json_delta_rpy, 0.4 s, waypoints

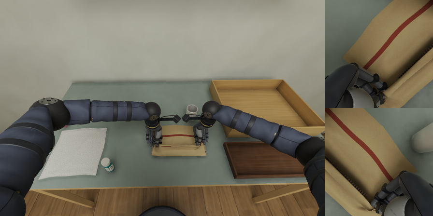R 449 -184 38, -59 -9 -80, 79 14 -60, 0, tips 14 53 119, 21 54 125, 2 55 125, -13 49 122, -28 51 109. L 441 29 40, -60 7 -80, -79 11 60, 0, tips 18 -52 120, 30 -55 126, 5 -52 124, -12 -49 122, -28 -51 109. Base. Head 0 49. Camera 128 0 673, 66 0 -75, 0 -100 0

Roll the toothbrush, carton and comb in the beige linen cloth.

{"right": {"position": {"x": 4.6, "y": -0.8, "z": -4.4}, "rotation": {"roll": -2.1, "pitch": 11.0, "yaw": -3.7}, "thumb": {"thumb_x": 4.6, "thumb_y": 17.4, "thumb_z": -9.9}, "index": {"index_x": -1.2, "index_y": -18.9, "index_z": -8.9}, "middle": {"middle_x": 2.1, "middle_y": -9.4, "middle_z": -4.4}, "ring": {"ring_x": 0.0, "ring_y": 0.5, "ring_z": -0.1}, "little": {"little_x": 0.1, "little_y": 0.0, "little_z": 0.0}}, "left": {"position": {"x": 3.7, "y": 0.7, "z": -3.8}, "rotation": {"roll": 1.8, "pitch": 11.0, "yaw": 3.7}, "thumb": {"thumb_x": 0.4, "thumb_y": -19.1, "thumb_z": -11.2}, "index": {"index_x": -10.6, "index_y": 18.0, "index_z": -8.8}, "middle": {"middle_x": -0.1, "middle_y": 5.8, "middle_z": -2.8}, "ring": {"ring_x": 0.0, "ring_y": 0.5, "ring_z": 0.0}, "little": {"little_x": 0.1, "little_y": 0.0, "little_z": 0.0}}}
